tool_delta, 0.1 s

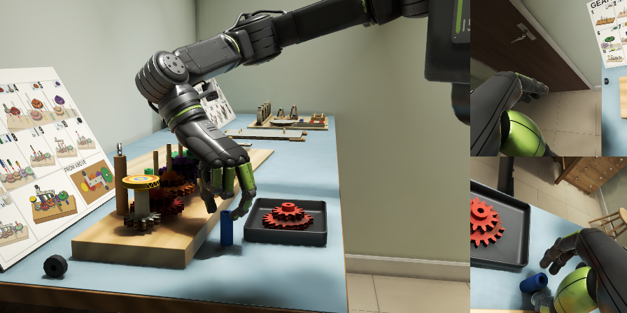R -16 228 716, 0 100 0, 84 0 -54, 32, tips 15 23 124, 24 70 125, 6 70 125, -10 40 66, -21 39 60. L 32 -164 588, 0 100 0, 93 0 36, 96, tips 15 12 123, 21 -106 124, 4 -106 125, -13 -107 122, -28 -104 102. Base. Camera 1108, 0 20 98, 100 0 0

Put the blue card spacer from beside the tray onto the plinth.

R501500515500500500501t500500500i500500500m500500500r500500500l500500500 L500500500 B500500500
